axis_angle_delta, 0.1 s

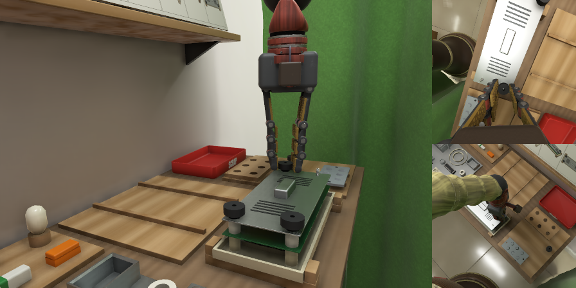R 497 -247 906, 0 0 -100, 96 -27 0, 25. Camera 705 248 1056, -16 -96 -22, -98 18 -3

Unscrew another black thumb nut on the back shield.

position: -0.1 0.0 -0.1; rotation: 0.00 0.00 1.00 31.4; gripper: 2.2
